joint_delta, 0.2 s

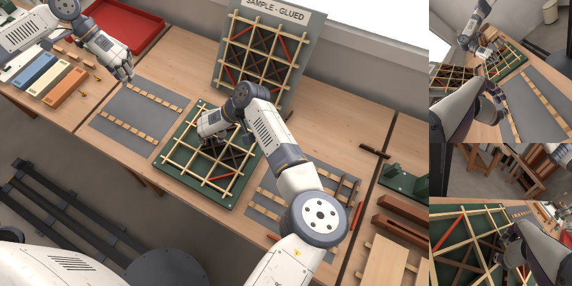R joints 81 13 -91 62 123 -76 -84, 542 30 31, -2 4 -100, -60 80 4, 10, tips 15 28 124, 15 62 126, 6 43 72, -10 40 61, -21 39 56. L joints 91 62 -87 76 126 -83 -76, 550 348 138, 0 0 -100, -2 100 0, 17, tips 15 -31 124, 24 -62 125, 6 -62 125, -10 -40 66, -21 -39 59. Torso joints 655. Camera 262 -196 740, 36 27 -89, 52 -85 -5

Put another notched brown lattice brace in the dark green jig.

R500500500500500500500496t500505500i500500498m500500501r500500502l500500501 L500500500500500500500499t500500500i500500500m500500500l500500500
